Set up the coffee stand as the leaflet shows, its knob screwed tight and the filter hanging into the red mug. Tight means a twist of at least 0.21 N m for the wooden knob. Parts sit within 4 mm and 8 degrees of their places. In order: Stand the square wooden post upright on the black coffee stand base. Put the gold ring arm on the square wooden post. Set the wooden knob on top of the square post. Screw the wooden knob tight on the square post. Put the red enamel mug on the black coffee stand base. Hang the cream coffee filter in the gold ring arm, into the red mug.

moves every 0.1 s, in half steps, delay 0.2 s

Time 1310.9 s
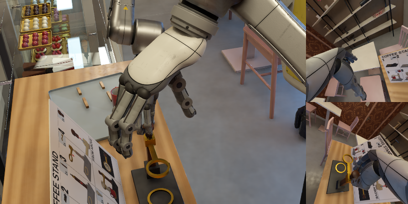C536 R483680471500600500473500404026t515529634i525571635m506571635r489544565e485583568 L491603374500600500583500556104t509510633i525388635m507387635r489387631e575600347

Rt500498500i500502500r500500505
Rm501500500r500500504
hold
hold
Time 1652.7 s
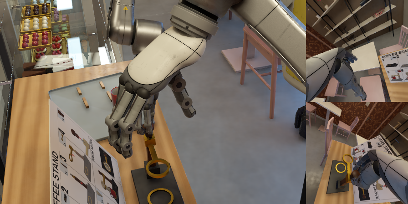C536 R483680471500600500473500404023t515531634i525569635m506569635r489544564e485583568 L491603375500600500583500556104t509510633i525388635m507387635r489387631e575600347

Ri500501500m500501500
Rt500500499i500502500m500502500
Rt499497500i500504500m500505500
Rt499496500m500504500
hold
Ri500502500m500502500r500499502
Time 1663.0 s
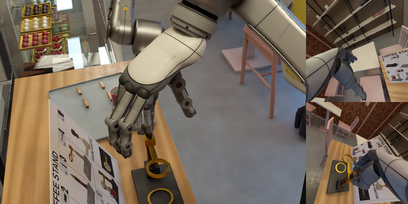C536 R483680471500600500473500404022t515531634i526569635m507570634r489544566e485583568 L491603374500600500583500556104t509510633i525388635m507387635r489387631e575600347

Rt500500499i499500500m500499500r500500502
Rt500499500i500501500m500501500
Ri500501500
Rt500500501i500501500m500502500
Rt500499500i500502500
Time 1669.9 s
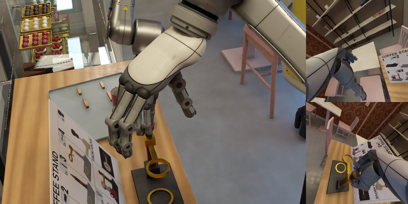C536 R483680471500600500473500404034t514525634i525575635m506575635r489543566e485583568 L491603374500600500583500556104t509510633i525388635m507387635r489387631e575600347

Rr500500503
hold
Rt500503500i500499500m500497500r500500501
Rt501504500i500497500m500496500
Rt501504500m500496500
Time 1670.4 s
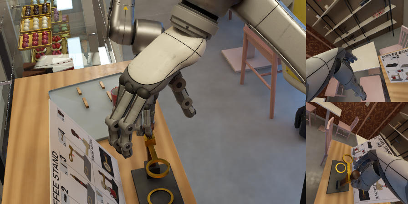C536 R483680471500600500473500404035t514525634i525576635m506576635r489543571e485583568 L491603374500600500583500556104t509510633i525388635m507387635r489387631e575600347

Rt501504500i500497500m500496500
Ri500497500m500496500
Rt500499500
Ri500497501m500501500
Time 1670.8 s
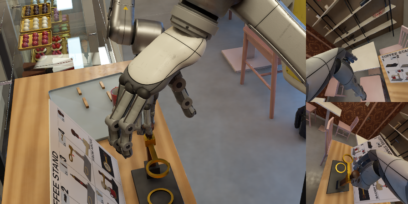C536 R483680471500600500473500404026t515529634i525571635m506571635r489543571e485583568 L491603375500600500583500556104t509510633i525388635m507387635r489387631e575600347

Rt500505499i500501500m500498499
Rt501515497i499496499m500494498r500501498
Rt502522494i499493497m500490496r500500497
Rt501513497i499496499m500494498r500500497
Rt501513496i499495498m500493497r500500497
Rt501514496i499495499m500492497r500500497
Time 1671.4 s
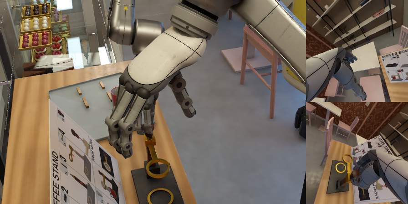C536 R483680471500600500473500404022t515532634i525570635m507570635r489544569e485583568 L491603375500600500583500556104t509510633i525388635m507387635r489387631e575600347

Rt501514496r500500497
Rt501515496r500501497
Rt500507498i500498499m500496499r500500499
Rt500500499i500500499m499500500r500500502
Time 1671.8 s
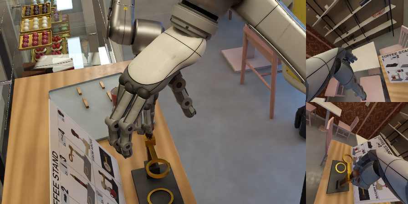C536 R483680471500600500473500404022t515531634i525570635m507570635r489544565e485583568 L491603375500600500583500556104t509510633i525388635m507387635r489387631e575600347

Rt500499500i500501500m500501500
hold
Rt500500501i500501500m500501500
Rt500499500i500502500m500502500
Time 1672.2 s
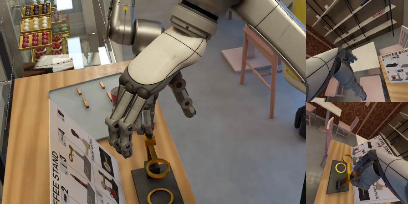C536 R483680471500600500473500404026t515529634i525571635m507571635r489544566e485583568 L491603374500600500583500556104t509510633i525388635m507387635r489387631e575600347

Rt500497500i500504500m500504500
Ri500502500
Ri500501500m500503500r500500501
Rt500498500i500501500m500502500r500500503
Ri500502501r500500503
Rr500500503
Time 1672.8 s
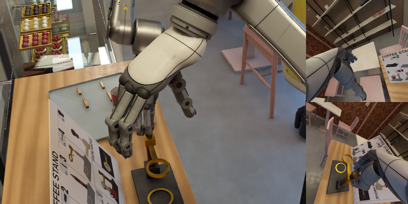C536 R483680471500600500473500404032t515526634i525574635m507575635r489544567e485583568 L491603374500600500583500556104t509510633i525388635m507387635r489387631e575600347

hold
Rr500500502
Rt501504500i500496500m500497500
Rt501505500i500494500m500496500
Rm500496500
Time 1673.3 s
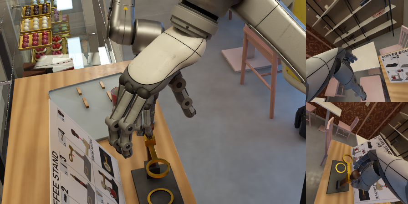C536 R483680471500600500473500404035t514525634i525576636m507576635r489544571e485583568 L491603375500600500583500556104t509510633i525388635m507387635r489387631e575600347

Rt501504500i500496500m500496500
Rt500501500i500499500m501500500
Rt501509498i500495499m500497499r500500498
Rt501517495i499492497m500494497r500500497
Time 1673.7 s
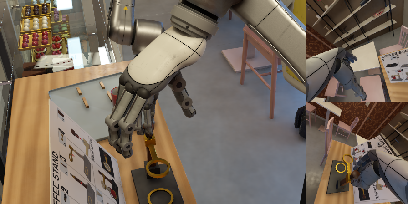C536 R483680471500600500473500404026t515529634i525570636m507572635r489544571e485583568 L491603375500600500583500556104t509510633i525388635m507387635r489387631e575600347

Rt502520494i499490497m499492497r500500497
Rt502520494i498489497m499491497r500500497
Rt502520494r500500497
Rt502521493i498488496r500500497
Rt501520494i499489497r500500497
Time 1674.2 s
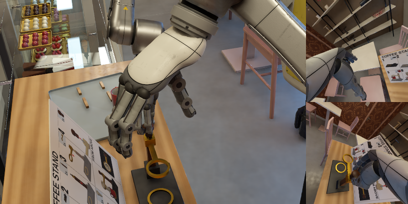C536 R483680471500600500473500404022t515532634i526569635m506570634r489544568e485583568 L491603375500600500583500556104t509510633i525388635m507387635r489387631e575600347

Rt501519495i499490497m500493498r500501497
Rt500510498i499495499m500497499r500500499
Rt500500499i499500500m500500499r500500502
Rt500499500i499501500m500501500
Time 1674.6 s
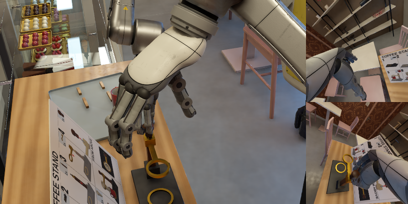C536 R483680471500600500473500404022t515531634i526569635m506569635r489544564e485583568 L491603375500600500583500556104t509510633i525388635m507387635r489387631e575600347

hold
Rt500500499i500501500m500501500
Rt500500499i500501500m500501500
Rt499496500i500506500m500505500
Rt499495501m500505501r500499503
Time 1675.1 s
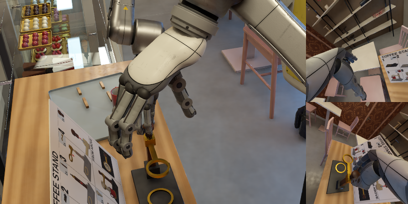C536 R483680471500600500473500404026t515529634i525570636m506571634r489544566e485583568 L491603374500600500583500556104t509510633i525388635m507387635r489387631e575600347

Rr500499504
Rt500499500m501502500
Rm501501500r500500502
hold
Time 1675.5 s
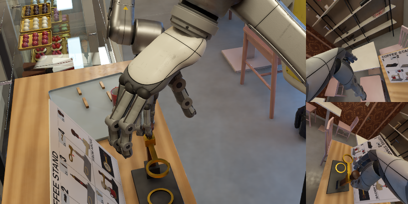C536 R483680471500600500473500404036t514525634i525576636m507576635r489543570e485583568 L491603374500600500583500556104t509510633i525388635m507387635r489387631e575600347

Rr500500501
hold
Rt500503500i501496500m500497500
Rt501504500i501494500m500495500
Ri500494500m500495500
Rt501503500i500496499m500495500
Rt500503500m500496500
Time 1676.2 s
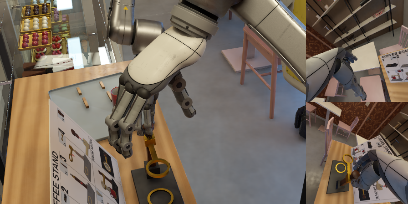C536 R483680471500600500473500404029t515528634i526572636m507573635r489543571e485583568 L491603374500600500583500556104t509510633i525388635m507387635r489387631e575600347

Rt500499500i500499500m499500500
Rt500508498i499495499m500497498r500500499
Rt501517495i498491498m500493497r500500497
Rt502520494i498490497m500491496
Rt501515496i499492498m500493498r500500497
Rt501515496i499491498r500500497
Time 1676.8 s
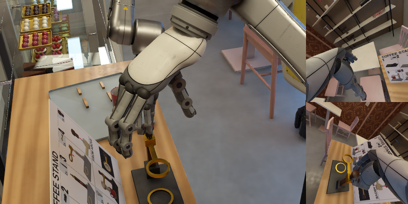C536 R483680471500600500473500404022t515531633i525568635m507569634r489543568e485583568 L491603375500600500583500556104t509510633i525388635m507387635r489387631e575600347

Rt501515496r500500497
Rt501515497i499492498r500500497
Rt501513497i499493498r500501497
Rt500512497m499495498r500501497
Rt500506498i499497499m500497499r500500499
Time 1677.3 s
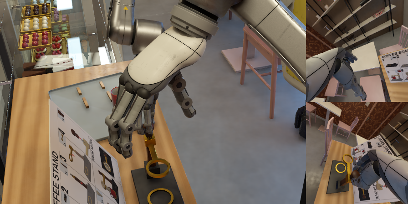C536 R483680471500600500473500404022t515531634i526568636m507569635r489543564e485583568 L491603374500600500583500556104t509510633i525388635m507387635r489387631e575600347

Rt500500499i499500500m501500500r500499502
Rt500499500i500501500m500501500
Rm500501500
Ri500501500m500501500
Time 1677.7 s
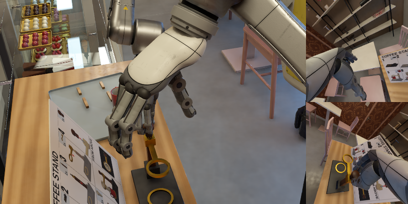C536 R483680471500600500473500404024t515529634i526569636m507570635r489543564e485583568 L491603374500600500583500556104t509510633i525388635m507387635r489387631e575600347

Rt500499500i500501500m500501500
Rt499495500i500506500m500505500
Rt499494500i500507500m500506500r500500503
Rt499497500r500500505
Rm500502500r500500505
Rt500501500
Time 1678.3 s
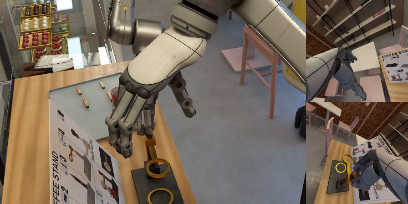C536 R483680471500600500473500404036t514524634i526576636m507576635r489543566e485583568 L491603374500600500583500556104t509510633i525388635m507387635r489387631e575600347

hold
Rr500500501
hold
Rt500503500i500495499m500497500
Rt501504500i500494499m500495500
Rt501504500i500494500
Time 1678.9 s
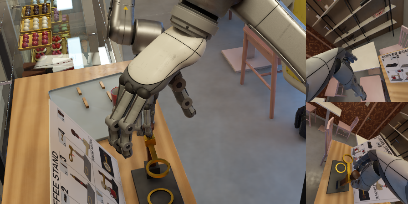C536 R483680471500600500473500404037t514524634i526577636m507577635r489543571e485583568 L491603374500600500583500556104t509510633i525388635m507387635r489387631e575600347

Rt501504500i500496500m500495500
Ri500497500m500496500
Rt500500501i500498500
Rt500507498i499496499m500497498r500501499
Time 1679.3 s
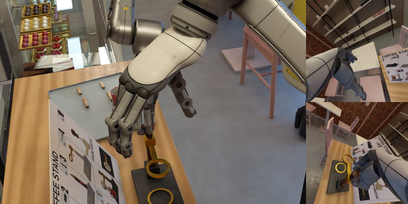C536 R483680471500600500473500404025t515529634i526570635m507570636r489543571e485583568 L491603374500600500583500556104t509510633i525388635m507387635r489387631e575600347

Rt501517495i499493498m499493497r500500497
Rt502522493i498491497m499491496
Rt501520494r500500497
Rt501514496i499492498m500494498r500500497
Rt501514496r500500497
Rt500513496i499493498r500500497
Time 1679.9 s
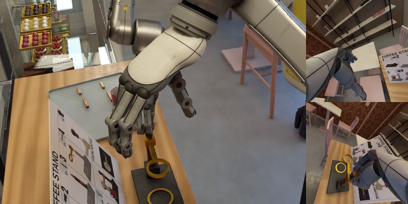C536 R483680471500600500473500404022t515531634i525569635m506569635r489543568e485583568 L491603375500600500583500556104t509510633i525388635m507387635r489387631e575600347

Rt500513496r500501497
Rt500513497r500501497
Rt500507498i500497499m500497499r500500499
Rt500501500i501500500m500501500r500499502
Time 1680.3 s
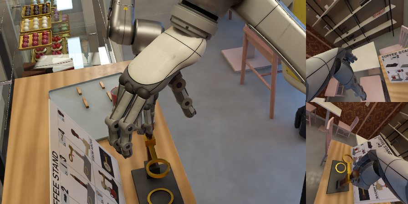C536 R483680471500600500473500404022t515531634i526568635m507569635r489544564e485583568 L491603374500600500583500556104t509510633i525388635m507387635r489387631e575600347

Rt500499500i500501500
Rm500501500
Ri499501500m500501500
Rt500499500i500501500m500501500
Rt499496500i500505500m500505500
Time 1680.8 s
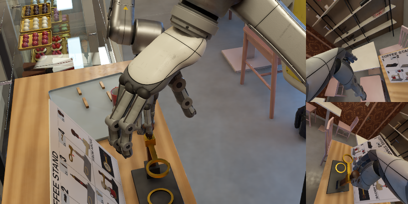C536 R483680471500600500473500404026t515529634i526570635m507571635r489543565e485583568 L491603374500600500583500556104t509510633i525388635m507387635r489387631e575600347

Rt499495500i500504500m500504500
Rt500497500i500504500r500500501
Ri500503500m500501500r500500504
Ri500502500m500501500r500500505
hold
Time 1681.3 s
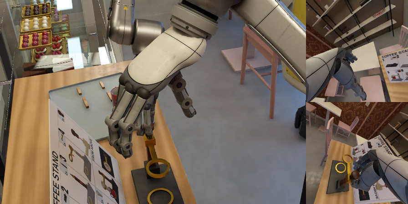C536 R483680471500600500473500404035t514525634i526575635m507575635r489543566e485583568 L491603374500600500583500556104t509510633i525388635m507387635r489387631e575600347

Rr500500503
hold
Rt500503500i500497500m500497500
Rt501504500i500495500m500496500
Rm500496500
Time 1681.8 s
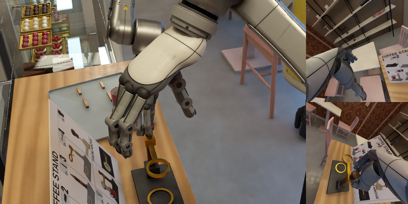C536 R483680471500600500473500404035t514525634i526576635m507576635r489543571e485583568 L491603374500600500583500556104t509510633i525388635m507387635r489387631e575600347

Rt501503500i500495500m500496500
Rt500503500m500496500
hold
Rt500503499m500499499
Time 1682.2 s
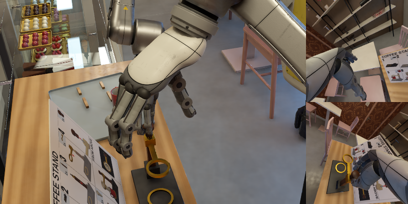C536 R483680471500600500473500404025t515529634i526570635m507570635r489543571e485583568 L491603375500600500583500556104t509510633i525388635m507387635r489387631e575600347

Rt501512497i499494498m500495498r500501498
Rt502521494i498490497m500491496r500500497
Rt502522493i498489496m500490496r500500497
Rt502522493i498488497m499489496r500500497
Rt501519495i499490497m499491497r500500497
Rt501514496i499492498m500493498r500500497
Rt501514496i499493498r500500497
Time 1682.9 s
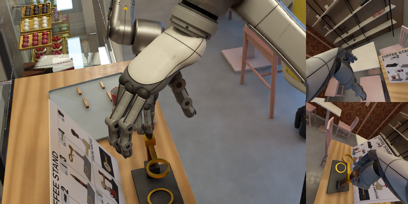C536 R483680471500600500473500404022t515531634i525568635m506569635r489543567e485583568 L491603375500600500583500556104t509510633i525388635m507387635r489387631e575600347

Rt500512497i499494498m500494498r500501497
Rt500506499i499497499m500497499r500500499
Rt500501500i500499500m499500500r500500502
Rt500500499i500501500
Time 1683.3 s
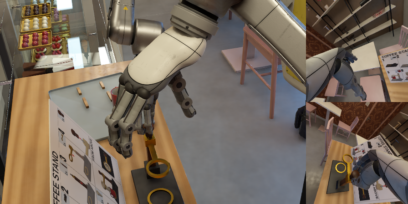C536 R483680471500600500473500404023t515530634i526569635m507569635r489544563e485583568 L491603374500600500583500556104t509510633i525388635m507387635r489387631e575600347

Rt500500499m500501500
Ri500501500m500501500
Rt500499500i500501500m500502500
Rt499496501i500505500m500505500
Rt499495501i500506500m500505500r500500503
Rt499497500r500500504
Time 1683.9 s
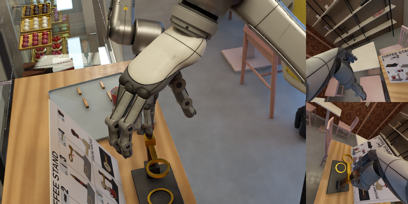C536 R483680471500600500473500404027t515528633i526571635m506572635r489544566e485583568 L491603374500600500583500556104t509510633i525388635m507387635r489387631e575600347

Rt500499500r500500504
hold
Rr500500502
Rm501501500
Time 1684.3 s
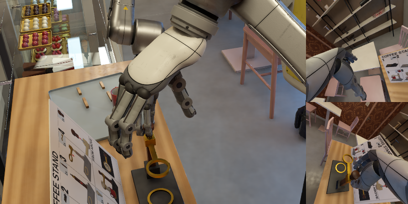C536 R483680471500600500473500404036t514525634i526576635m506576635r489544570e485583568 L491603374500600500583500556104t509510633i525388635m507387635r489387631e575600347

hold
Rt501504500i500496500m500497500
Rt501505500i500495500m500495500
Rt501505500i500495500
Rt501504500i500495500m500495500
Rt499500500i499500500m500499500
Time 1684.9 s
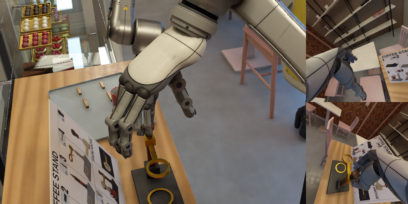C536 R483680471500600500473500404028t515528634i526572635m507573635r489544571e485583568 L491603374500600500583500556104t509510633i525388635m507387635r489387631e575600347

Rt500506498i499497499m500498499r500500499
Rt501516496i499494498m500494497r500500497
Rt502523493i499489497m499490496
Rt502522493r500500497
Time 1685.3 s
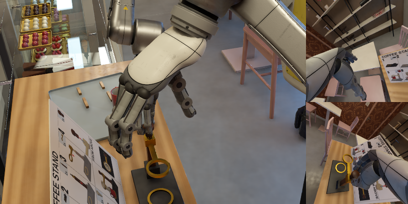C536 R483680471500600500473500404024t515531634i525570635m507571635r489544570e485583568 L491603375500600500583500556104t509510633i525388635m507387635r489387631e575600347

Rt502522493i498488497m499489497r500500497
Rt502522493r500500497
Rt501521494i498489497m500491497r500500497
Rt501519494i499491497m500492497r500501497
Rt501510498i499495499m500496499r500500499
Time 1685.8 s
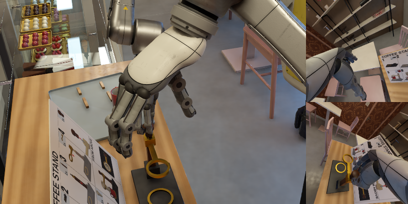C536 R483680471500600500473500404021t515531634i526569635m506569635r489544566e485583568 L491603375500600500583500556104t509510633i525388635m507387635r489387631e575600347

Rt500501500i499500500m500499500r500500502
Rt500499500i500501500m500501500
hold
Ri500501500m500501500
Rt500500499i500501500m500501500
